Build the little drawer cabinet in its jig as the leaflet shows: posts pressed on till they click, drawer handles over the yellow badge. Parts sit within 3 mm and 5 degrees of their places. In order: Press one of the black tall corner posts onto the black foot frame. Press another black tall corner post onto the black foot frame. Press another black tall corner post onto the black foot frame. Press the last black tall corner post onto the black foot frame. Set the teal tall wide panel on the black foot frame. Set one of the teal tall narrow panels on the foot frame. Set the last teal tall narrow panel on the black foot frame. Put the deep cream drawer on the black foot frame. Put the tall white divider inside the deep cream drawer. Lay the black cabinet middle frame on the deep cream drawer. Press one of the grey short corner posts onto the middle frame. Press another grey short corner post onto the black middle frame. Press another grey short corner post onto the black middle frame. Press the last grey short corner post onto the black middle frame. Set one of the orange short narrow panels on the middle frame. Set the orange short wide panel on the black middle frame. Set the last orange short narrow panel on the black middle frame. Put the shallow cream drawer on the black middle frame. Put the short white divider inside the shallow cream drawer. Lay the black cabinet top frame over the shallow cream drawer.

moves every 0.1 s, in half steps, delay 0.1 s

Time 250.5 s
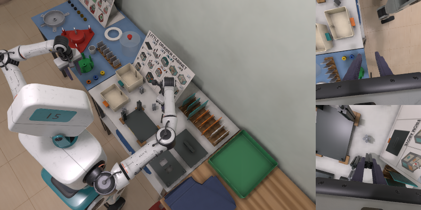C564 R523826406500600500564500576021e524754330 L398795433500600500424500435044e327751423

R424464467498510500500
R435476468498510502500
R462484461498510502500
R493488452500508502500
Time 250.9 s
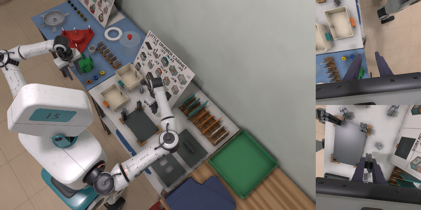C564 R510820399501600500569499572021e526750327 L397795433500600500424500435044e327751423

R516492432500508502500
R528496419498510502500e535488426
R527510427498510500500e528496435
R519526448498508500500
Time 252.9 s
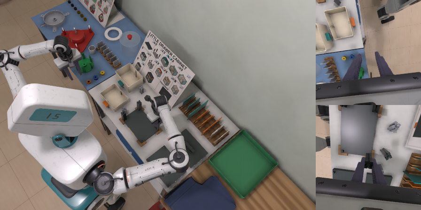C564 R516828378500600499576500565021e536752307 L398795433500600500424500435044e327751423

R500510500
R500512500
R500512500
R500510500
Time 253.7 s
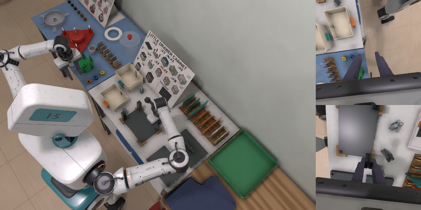C564 R516833378500600499576500565021e536754307 L398795433500600500424500435044e327751423

R500510502
R500510500
R500510498
hold
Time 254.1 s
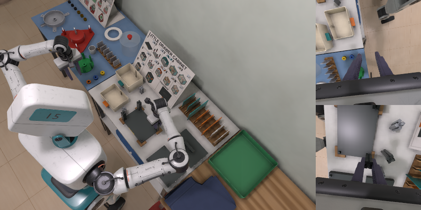C564 R516834379500600500576500565021e536755307 L397794433500600500424500435044e327751423

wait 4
R500508500500500500523
hold
hold
hold
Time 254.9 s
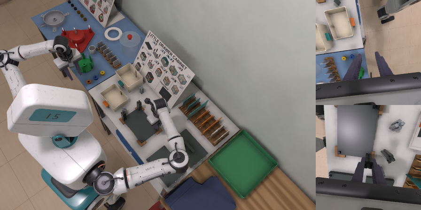C564 R516835378500600500576500565031e536756307 L397795433500600500424500435044e327751423

hold
R498496498
R500484500
R500466500
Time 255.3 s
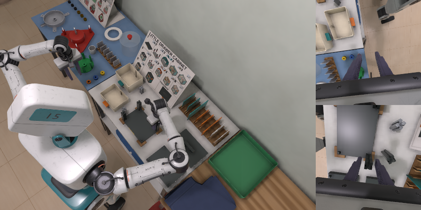C564 R516835378500600500576500565044e536756307 L397794433500600500424500435044e327751423

R500444500
R502430502500504500500
R507438509500516500500
R512456519500532500500e491474515
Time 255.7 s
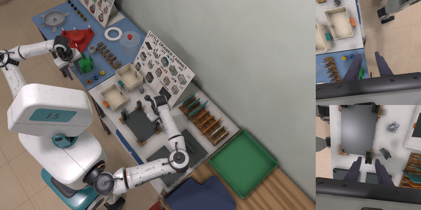C564 R516824379500600500577500564044e536751306 L398794433500600500424500435044e327751423

R519472530498554500500e488480523
R524484542498572500500e485488532
R527494546500580500500
R526502544502576500500
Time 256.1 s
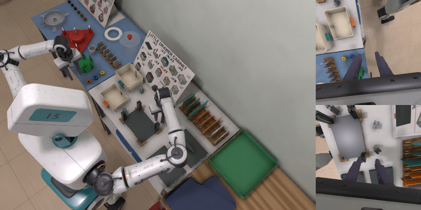C564 R520817385500600499595500530044e534747312 L397795433500600500424500435044e327751423

R521516534502560500500
R516526525500544498500
R509530513500524498500
R502528504
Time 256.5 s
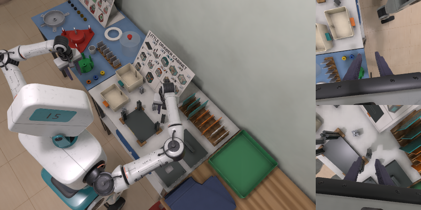C564 R525820393500600499598500480044e531749319 L398794433500600500424500435044e327751423

R502518500
R500506500502500500500
hold
hold
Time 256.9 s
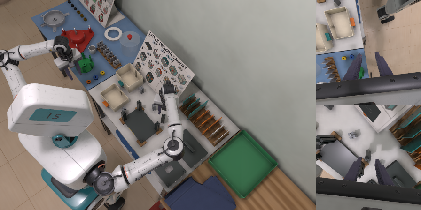C564 R525824393500600500598500479044e531750319 L398794433500600500424500435044e327751423

hold
R500508500
R500520500
R500534498
R498542498
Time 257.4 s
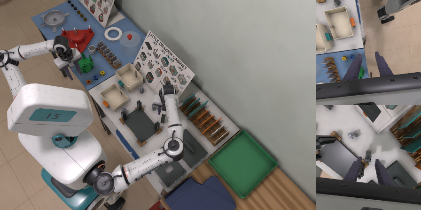C564 R525826393500600500598500479044e531751319 L398794433500600500424500435044e327751423

R500546500
R500544500
R500534500
R500524500
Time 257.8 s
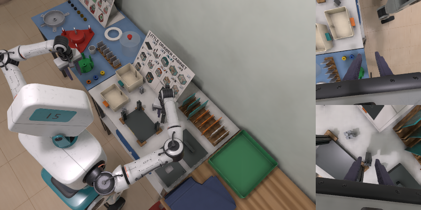C564 R525835393500600500598500479044e531756319 L398795433500600500424500435044e327751423

R500512500
R500504500
hold
hold
hold
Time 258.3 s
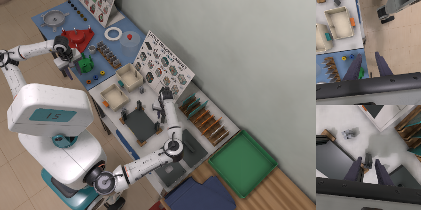C564 R525839393500600500598500479044e531757319 L398795433500600500424500435044e327751423

R500500500500500500460
R500500500500500500460
R500500500500500500460
hold
R500500500500500500468
hold
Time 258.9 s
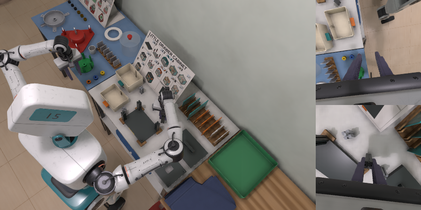C564 R525839393500600500598500479021e531757319 L398795433500600500424500435044e327751423

hold
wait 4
R500484500
R498468500
R492452499500498500500
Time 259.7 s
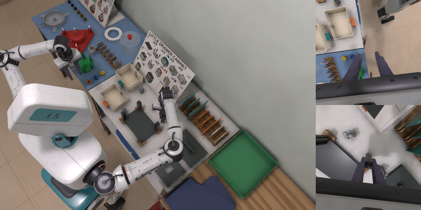C564 R525835393500600500598500479021e531756319 L398795433500600500424500435044e327751423

R480442498500492500500
R453446494498478500500
R425456491498466500500e492468505
R410468489500460500500
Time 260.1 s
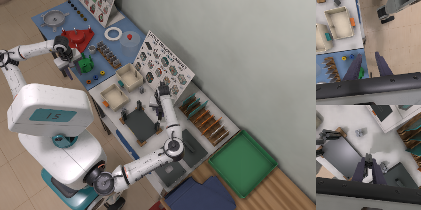C564 R517825392500600500600500491021e531751318 L398794433500600500424500435044e327751423

R410476485500458500500
R423482471498458502500
R439484454498458502500
R460486438500458502500
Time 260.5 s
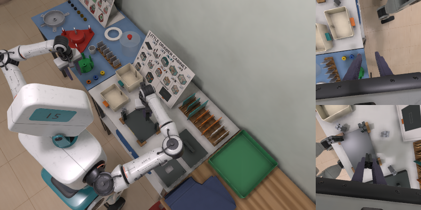C564 R499820387501600500597499523021e530747319 L397795433500600500424500435044e327751423

R479488426500460502500
R488494415498460502500
R493502410498460500500
R495516424498468500500
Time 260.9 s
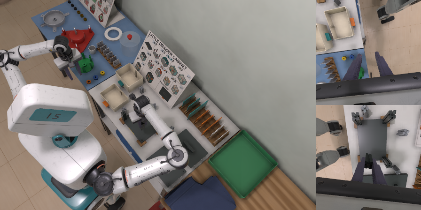C564 R494818370500600501585499552021e535746308 L398795433500600500424500435044e327751423

R497528446498478500500e511512465
R499532472498488500500e506510481
R501528492e502512498
R500516500e502506500
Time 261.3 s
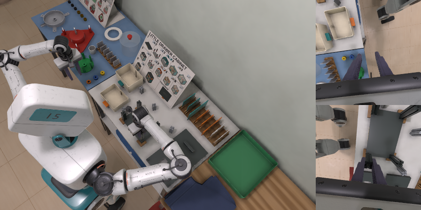C564 R493823360500600501577499564021e538748299 L397795433500600500424500435044e327751423

R500506500
R500500500500500500500
hold
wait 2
R502502502500498500500
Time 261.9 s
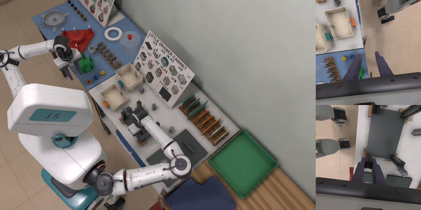C564 R493825360500600500577500564021e538749300 L398794433500600500424500435044e327751423

R502506502
R502510500
R502510500
R500510500
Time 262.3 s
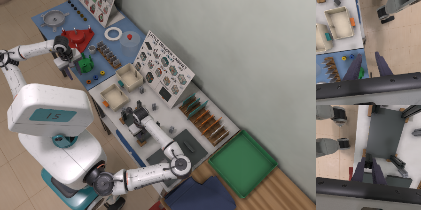C564 R494827360500600500576500565021e538750300 L398794433500600500424500435044e327751423

R500512500
R500512500
R500510500
R500510500
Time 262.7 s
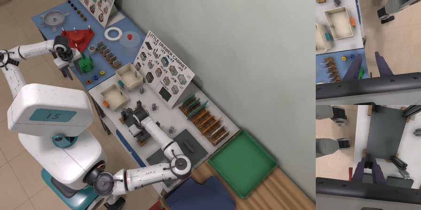C564 R494829360500600500576500565021e538751300 L398795433500600500424500435044e327751423

R498510500
R498510500
R500512500
R502512500
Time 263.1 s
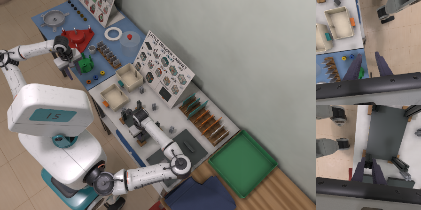C564 R494831360500600500576500565021e538752300 L398795433500600500424500435044e327751423

R500510500500500502500
R500510500
R500512500
R500512500
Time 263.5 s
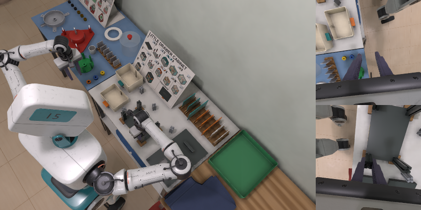C564 R494834360499600500576501565021e538753300 L398795433500600500424500435044e327751423

R500508500
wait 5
R500506502500500500515
R500506502500500500511
hold
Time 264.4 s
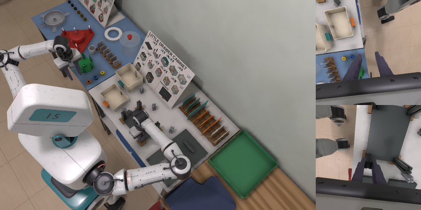C564 R494834360500600500576500565021e538754301 L397795433500600500424500435044e327751423

L500500502
hold
R500498500
R500484498
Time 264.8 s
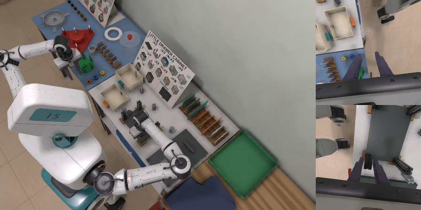C564 R494835360500600500576500565032e538754301 L397795433500600500424500435044e327751423

R500466500
R500442502
R504424502500502502500
R523430512502512504500e498466480
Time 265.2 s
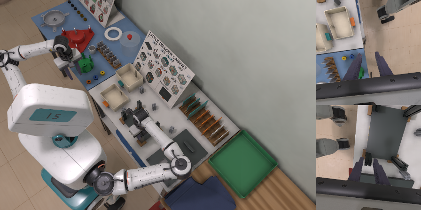C564 R494827360500600500576500565032e538751300 L398794433500600500424500435044e327751423

R545448528504524504500
R573470545509540505500
R594486559513552507500
R609494568517558506500
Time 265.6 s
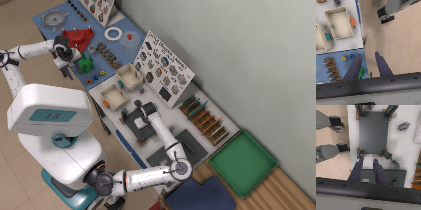C564 R503815366497600505587500550032e538746295 L397794433500600500424500435044e327751423

R615498571518562504500
R620500573518562502500e501506506
R620500573520562498500e498500518
R622502573520564496500
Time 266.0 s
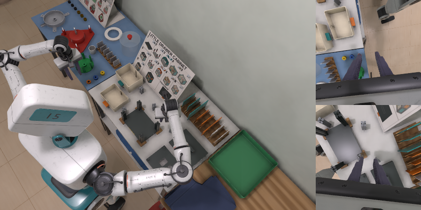C564 R528814382498598518600501506032e539749294 L398794433500600500424500435044e327751423

R624500572520564494500
R625500570519562490500
R623500568519562488500
R615504563517558488500
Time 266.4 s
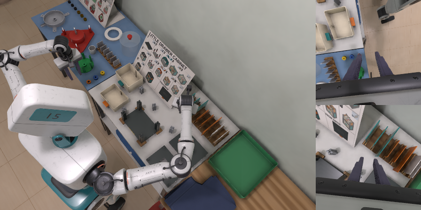C564 R556814397512595529591501459032e537750303 L397794433500600500424500435044e327751423

R600512557513552489500
R578528543509540489500
R555538531507526489500
R528538517503514494500
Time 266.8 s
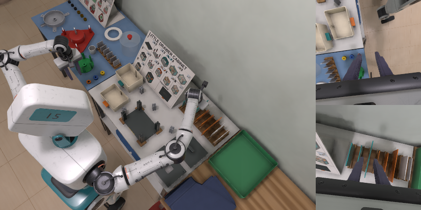C564 R577817409530591530569501428032e532754318 L397795433500600500424500435044e327751423

R509532507502504496500
R500520502
R500508500
hold
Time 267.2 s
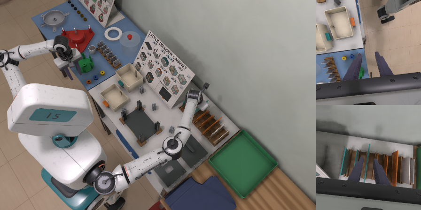C564 R581824411534589529565500424032e530758321 L397794433500600500424500435044e327751423

hold
hold
R494508501
R492516499500502500500
R494528499
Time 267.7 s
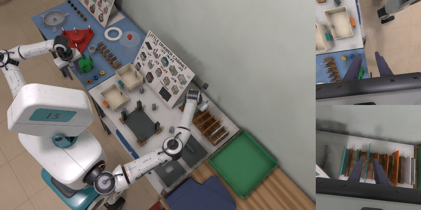C564 R580825411535589529565500424032e530758321 L397794433500600500424500435044e327751423

R496534500
R498538500
R500538500
R500530500
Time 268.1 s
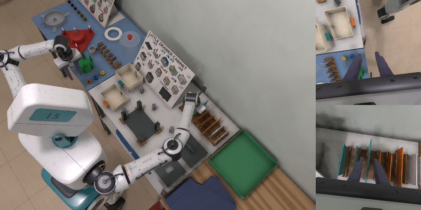C564 R580832411535589529564500423032e530761321 L397794433500600500424500435044e327751423

R500520500
R500508500
hold
R500500500
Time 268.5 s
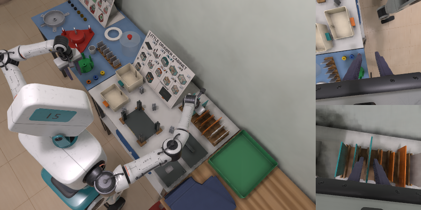C564 R580836411535589529564500423032e530763322 L397794433500600500424500435044e327751423

hold
hold
R500500500500500500468
hold
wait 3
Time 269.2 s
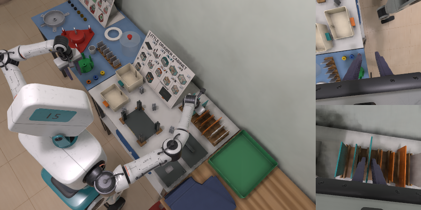C564 R580836411535589529564500423003e530763322 L397794433500600500424500435044e327751423

hold
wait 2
R500484500
R500462500
R500430500
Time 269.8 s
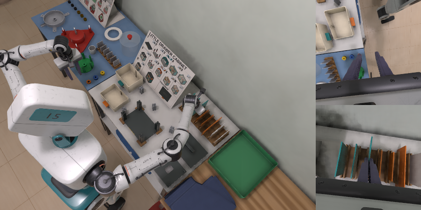C564 R580835411535589529564500423003e530763322 L398795433500600500424500435044e327751423

R496406500
R488396499500494500500
R476402496500484500500e506444477
R445422491500466500500e516452454
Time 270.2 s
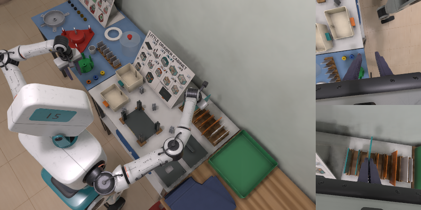C564 R579816411535589530565500424003e531754319 L397795433500600500424500435044e327751423

R410442487498448500500e522470438
R382462483498434502500
R366476481500422502500
R357482480500418502500
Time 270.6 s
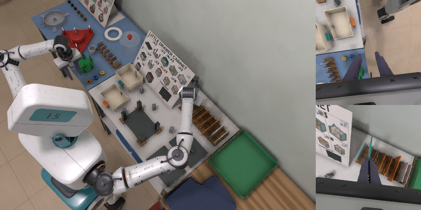C564 R560802408522589540588499453003e535746307 L398794433500600500424500435044e327751423

R355482476498418502500
R355484474498418502500
R359486473498418502500
R373492476498426502500
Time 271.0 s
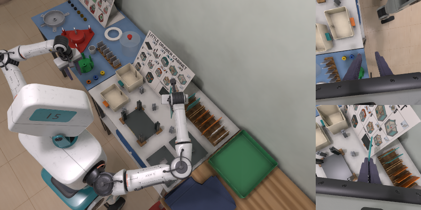C564 R529798403495589545599499513003e538748298 L397794433500600500424500435044e327751423

R387500479500436502500
R414516482500450502500
R439530488498464502500e499512512
R467534493498480502500
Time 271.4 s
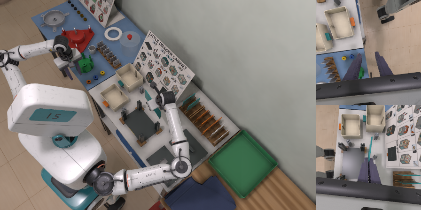C564 R505798398475589537582499558003e538750300 L397794433500600500424500435044e327751423

R488532497
R500520500
R502506500
hold
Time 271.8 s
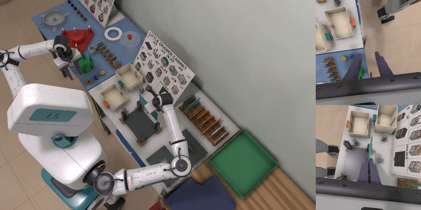C564 R500805397471589534576500565003e538752301 L398794433500600500424500435044e327751423

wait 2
R500500502502500500500
R500502502
R500506500
R500508500
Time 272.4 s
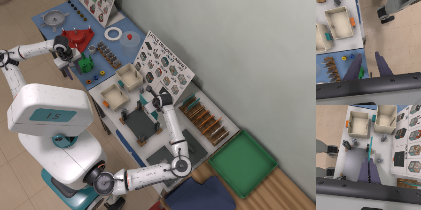C564 R501805397471589535576500565003e538753301 L397794433500600500424500435044e327751423

R500510500
R500512500
R500512500
R500510500
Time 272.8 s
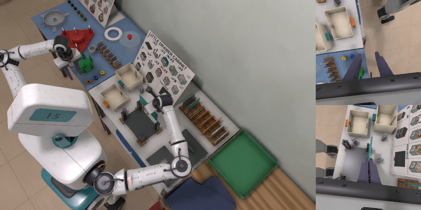C564 R501807397471589535576500565003e538754300 L397794433500600500424500435044e327751423

R500510500
R500510500
R500510500
R500510500
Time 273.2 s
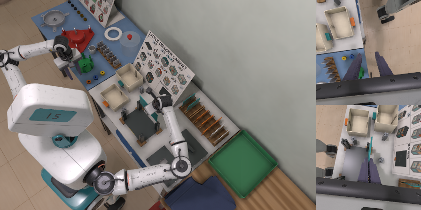C564 R501810397471589535576500565003e538755300 L397794433500600500424500435044e327751423

R500512500
R500512500
R500508500
hold
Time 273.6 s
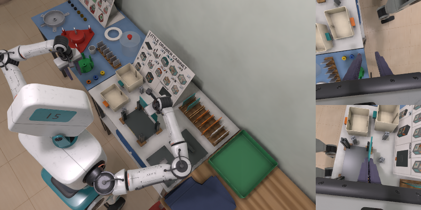C564 R501812397471589535576500565003e538756300 L397794433500600500424500435044e327751423

hold
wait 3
R500506500
R500514500
R500524500
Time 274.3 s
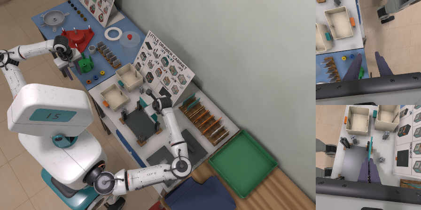C564 R501813397471589535576500565003e538756300 L397794433500600500424500435044e327751423

R500532500
R500540500
R500544500
R500544500
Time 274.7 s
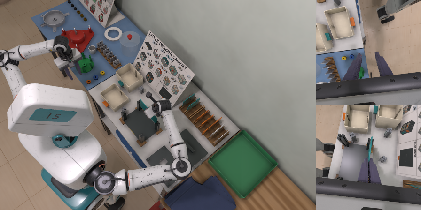C564 R501821397471589535576500565003e538759300 L397794433500600500424500435044e327751423

R500544500
R500542500
R500534502e500506500
R500522500
